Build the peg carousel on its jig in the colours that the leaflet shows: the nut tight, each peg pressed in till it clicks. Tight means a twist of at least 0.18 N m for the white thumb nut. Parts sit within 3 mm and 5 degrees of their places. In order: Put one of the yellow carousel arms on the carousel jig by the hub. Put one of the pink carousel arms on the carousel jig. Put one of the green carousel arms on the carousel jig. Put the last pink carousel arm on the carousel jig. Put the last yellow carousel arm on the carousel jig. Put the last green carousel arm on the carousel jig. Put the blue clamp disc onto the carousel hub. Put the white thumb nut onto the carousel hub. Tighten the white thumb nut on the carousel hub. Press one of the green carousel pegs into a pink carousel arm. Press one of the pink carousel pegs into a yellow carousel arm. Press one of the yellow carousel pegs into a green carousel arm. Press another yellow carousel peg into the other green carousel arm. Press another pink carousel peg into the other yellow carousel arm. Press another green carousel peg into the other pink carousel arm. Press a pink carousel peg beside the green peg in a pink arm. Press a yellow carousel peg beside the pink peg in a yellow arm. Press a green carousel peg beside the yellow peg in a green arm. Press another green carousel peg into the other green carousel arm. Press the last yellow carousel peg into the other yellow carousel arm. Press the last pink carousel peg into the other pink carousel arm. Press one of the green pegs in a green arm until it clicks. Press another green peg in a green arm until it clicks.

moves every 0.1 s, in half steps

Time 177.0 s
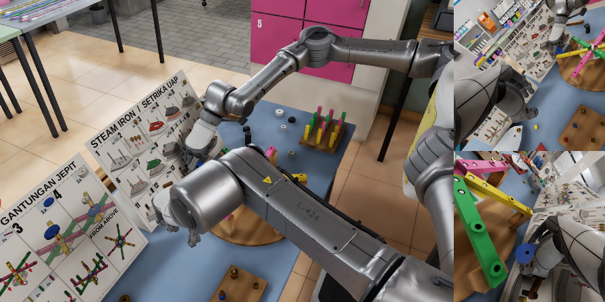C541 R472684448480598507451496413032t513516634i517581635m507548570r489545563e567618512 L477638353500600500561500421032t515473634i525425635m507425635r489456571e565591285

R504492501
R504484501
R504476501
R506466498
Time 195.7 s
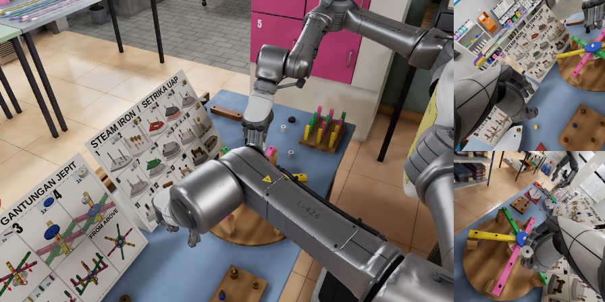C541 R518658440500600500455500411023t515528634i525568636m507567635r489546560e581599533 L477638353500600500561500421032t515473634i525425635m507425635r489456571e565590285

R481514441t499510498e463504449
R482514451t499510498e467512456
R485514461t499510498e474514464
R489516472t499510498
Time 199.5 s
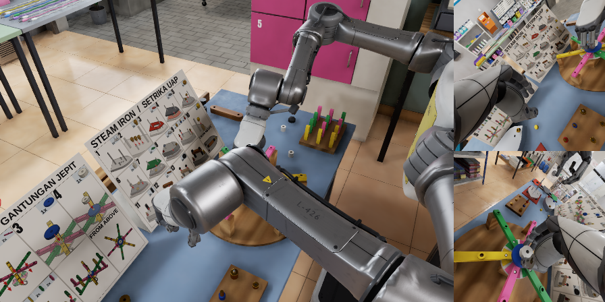C541 R512667426500600501452501413024t515528634i526569635m507568636r489546561e572603521 L477638353500600500561500421032t515473634i525425635m507425635r489456571e565590285

R503498501500528500500t499507499
R503498501500534500500t499507499
R503498501500536500500t499508499m499498499
R503500501501536502500t499509498i499495499m499497499e496506495
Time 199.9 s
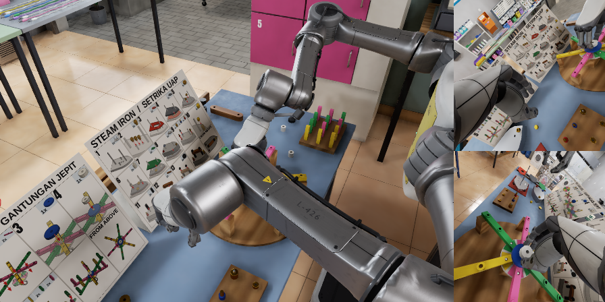C541 R512667426501600500432501427024t515528635i526568635m507568636r489546561e572604522 L477638353500600500561500421032t515473634i525425635m507425635r489456571e565590285

R503500501501536502500t499510497e496506493
R503498501498536501500t499510497i499494498r500500499
R503498501498536501500t499510497
R503498501500536500500t499510498m500497499
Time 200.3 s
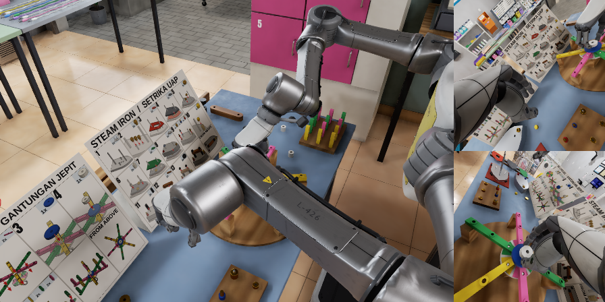C541 R512667426500600500415500448023t515528634i526568635m506567636r489546561e571606521 L477638353500600500561500421032t515473634i525425635m507425635r489456571e565591285

R503498501503536501500t499508498i499495499m500498499
R503498501503536501500t499507499i499496499m500499499
R503498501500534500500t499507499
R503498501500534500500t499507499r500500501
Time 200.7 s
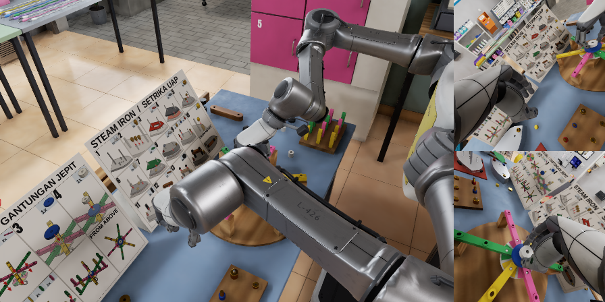C541 R512667427500600500404500473024t515528634i526568635m506568635r489546560e569607517 L477638353500600500561500421032t515473634i525425635m507425635r489456571e565591285

R503500501502536499500t499507499
R503500501502536499500t499507498
R503498501501536502500t499508498e487494471
R503498501501536502500t499509498i499495499m500498500
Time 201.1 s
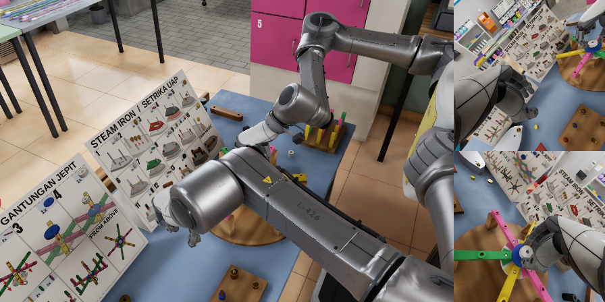C541 R512667427500600500400500501024t515528634i526568635m506567635r489546561e567607512 L477638353500600500561500421032t515473634i525425635m507425635r489456571e565590285

R503500503502536499500t499510497m500498499r500500499
R503500501502536499500t499510497
R503500501500536500500t498509498
R503498501500536500500t498507499m500499500
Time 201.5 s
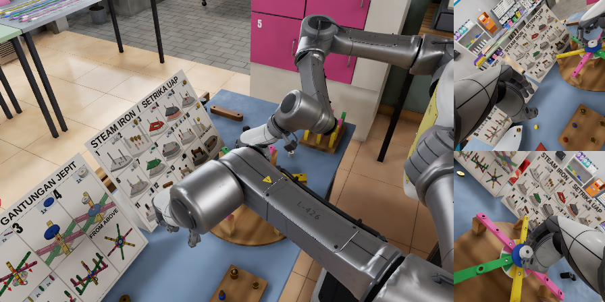C541 R512667427500600500404500528023t515528634i526568635m506567635r489546561e564608505 L477638353500600500561500421032t515473634i525425635m507425635r489456571e565590285

R503498501502534499500t498509498
R503500501503534501500t498510498e490488461
R503500501501536502500t498508498i500497499e491472459
R503500501500536500500t498509498i500496499e493466458
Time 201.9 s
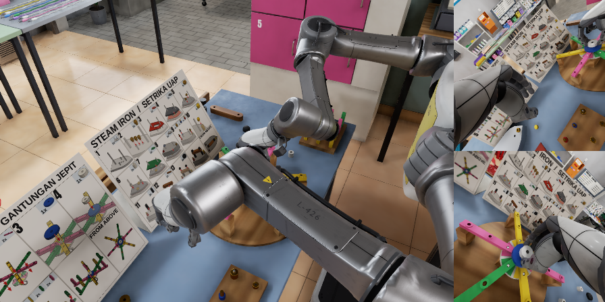C541 R512667427500600500415500553023t515528634i526568635m506567635r489546560e562605498 L477638353500600500561500421032t515473634i525425635m507425635r489456571e565591285

R503500501502536499500t498508499i499497499e494464456
R503498501502536499500t498509498i499496499e496462453
R503498501500536500500t498510498e496462455
R503500501500536500500t498511497i499495498m500498499e497472457
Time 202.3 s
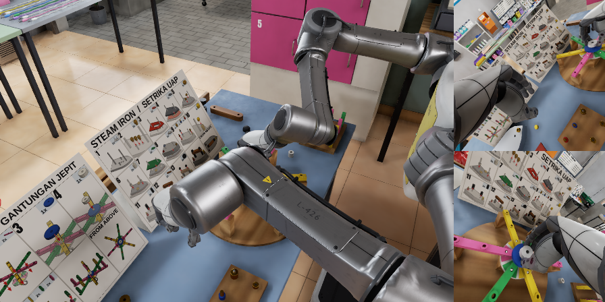C541 R513667427500600500433500574023t515528634i526568635m506567635r489546560e561596489 L477638353500600500561500421032t515473634i525425635m507425635r489456571e565590285

R503500501500536500500t498511497e497484459
R503500501500536500500t498511497e499482458
R503498501502536499500t498511498e502476453
R503498503502532499500t498510498e503476455
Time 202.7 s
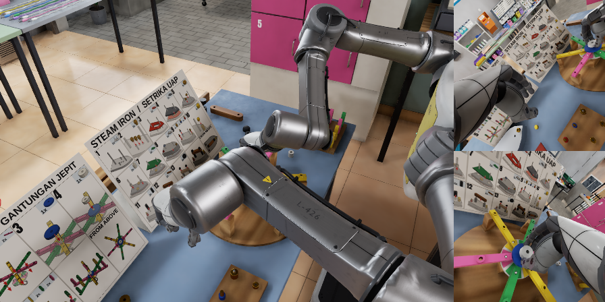C541 R513667427500600500453500588023t515528634i526568635m506567635r489546560e561591480 L477638353500600500561500421032t515473634i525425635m507425635r489456571e565590285

R503498501500524500500t498511498m501499500e502482466
R501498502500516500500t498511498e500490475
R501498504500508500500t498509498e500496485
Rt498511498
